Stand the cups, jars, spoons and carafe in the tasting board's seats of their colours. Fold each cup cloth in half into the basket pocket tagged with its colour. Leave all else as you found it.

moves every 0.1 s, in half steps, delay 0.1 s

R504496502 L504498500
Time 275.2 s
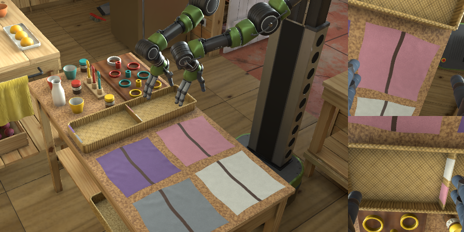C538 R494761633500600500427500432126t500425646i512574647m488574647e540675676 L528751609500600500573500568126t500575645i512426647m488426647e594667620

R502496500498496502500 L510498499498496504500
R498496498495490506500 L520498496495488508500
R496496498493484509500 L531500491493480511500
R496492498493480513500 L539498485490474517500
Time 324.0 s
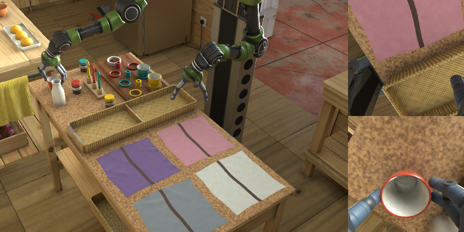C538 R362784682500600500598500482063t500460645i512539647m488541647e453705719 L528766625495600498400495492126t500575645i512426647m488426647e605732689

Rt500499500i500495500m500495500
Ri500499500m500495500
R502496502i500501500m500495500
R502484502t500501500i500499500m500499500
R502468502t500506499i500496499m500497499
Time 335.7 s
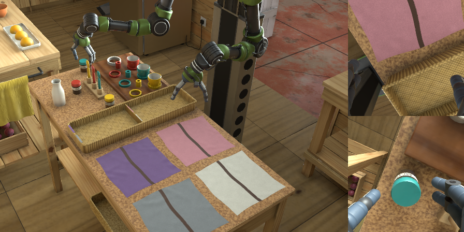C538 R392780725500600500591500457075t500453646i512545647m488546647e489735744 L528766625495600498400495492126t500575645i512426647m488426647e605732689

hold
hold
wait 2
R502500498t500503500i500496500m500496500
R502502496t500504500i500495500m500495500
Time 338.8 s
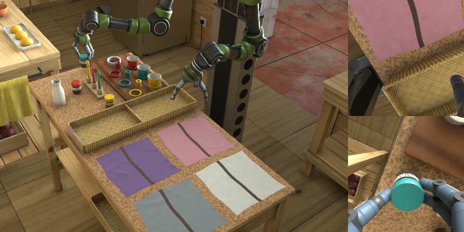C538 R392774724499600500591501458037t500473645i512527647m488527646e489735744 L527766625495600498400495492126t500575645i512426647m488426647e605732689

R530462497500496500500
R547466492500492500500
R561468487500490500500
R576470483500486500500
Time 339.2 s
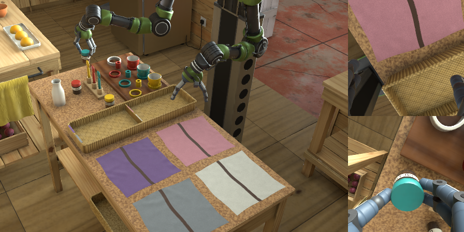C538 R396768724499600500591501459037t500473645i512527647m488527646e491735744 L527766625495600498400495492126t500575645i512426647m488426647e605732689

R586474478500484500500
R591480472500482500500
R593482470500482498500
R589486466500482498500
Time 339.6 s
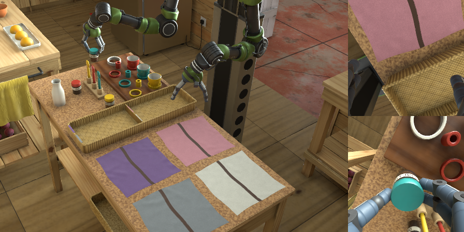C538 R408764720499600500594501467037t500473645i512527647m488527646e500738746 L528766625495600498400495492126t500575645i512426647m488426647e605732689

R584488461500482498500
R576494455500482500500
R571498448500480500500
R571504442500480500500
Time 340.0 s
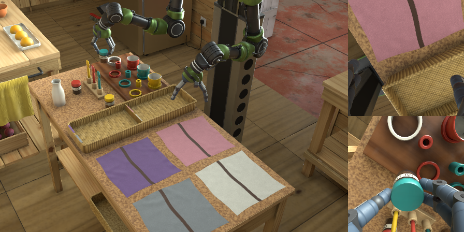C538 R422762714499600500597501476037t500473645i512527647m488527646e509739749 L528766625495600498400495492126t500575645i512426647m488426647e605732689

R572506436498480498500
R572510434498480498500
R572510432498480498500
R568512436500480500500
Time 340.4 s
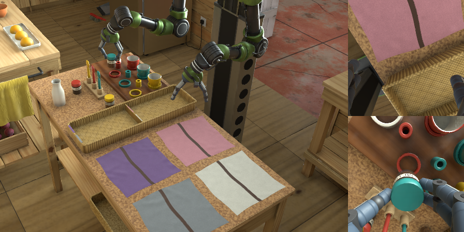C538 R433763704499600500599501487037t500473645i512527647m488527646e514739751 L528766625495600498400495492126t500575645i512426647m488426647e605732689

R564512439500482500500
R555512449500486500500
R546514458
R535518471498494500500
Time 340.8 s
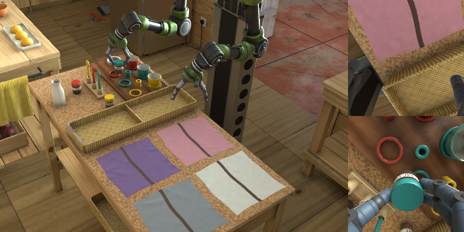C538 R443765694499600501600501497037t500473645i512527647m488527646e516739752 L528766625495600498400495492126t500575645i512426647m488426647e605732689

R526520478
R519524486
R515526487
R511526491
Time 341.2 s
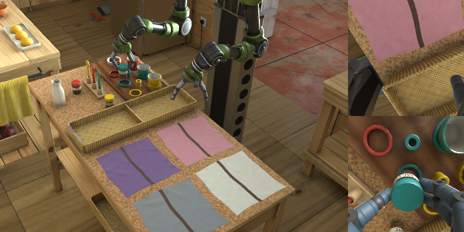C538 R447768689499600500600501500037t500473645i512527647m488527646e517739753 L528766625495600498400495492126t500575645i512426647m488426647e605732689

R509524493
R507516495
hold
hold
